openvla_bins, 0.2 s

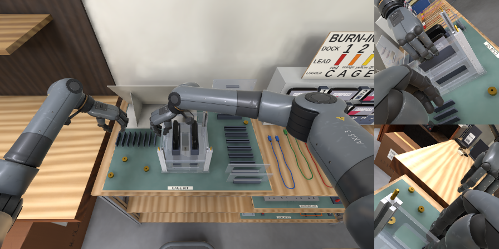R -105 33 714, -5 63 78, -99 5 -10, 2, tips 17 36 124, 24 55 125, 6 54 125, -13 52 121. L -292 18 706, 0 63 78, -98 14 -11, 33, tips 17 -22 124, 26 -71 124, 6 -71 124, -15 -71 121. Base. Head -1 52. Camera 775, 0 -62 -78

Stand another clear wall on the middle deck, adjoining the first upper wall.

128 128 128 128 128 128 12 128 125 128 128 129 128 128 130 127 128 130 127 128 128 128 128 128 128 87 128 128 128 128 128 128 128 128 128 128 128 128 128 128 128 128 128
